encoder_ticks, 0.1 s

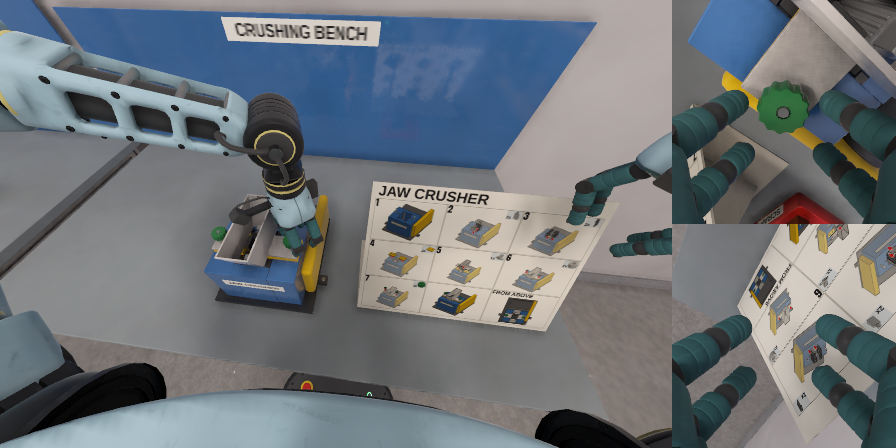R joints 144 81 -109 121 116 -115 15, 331 -333 314, 0 -1 -100, 87 49 0, 36, tips 19 -26 131, 19 26 131, -19 26 131, -19 -26 131. L joints -47 145 58 122 -62 70 110, 369 103 181, 0 1 -100, 80 60 1, 41, tips 19 28 131, 19 -29 131, -19 -28 131, -19 27 131. Torso joints 636. Camera 127 6 548, 60 5 -80, 9 -100 0
3687,2967,812,3424,3368,737,2218,36,19,-26,131,19,26,131,-19,26,131,-19,-26,131,1509,3703,2711,3439,1338,2843,3297,41,19,28,131,19,-29,131,-19,-28,131,-19,27,131,636

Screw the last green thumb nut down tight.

3687,2967,812,3424,3368,738,2217,37,19,-26,132,19,26,131,-19,26,131,-19,-26,131,1509,3703,2712,3436,1339,2844,3294,38,19,25,131,19,-25,131,-19,-25,131,-19,25,131,636
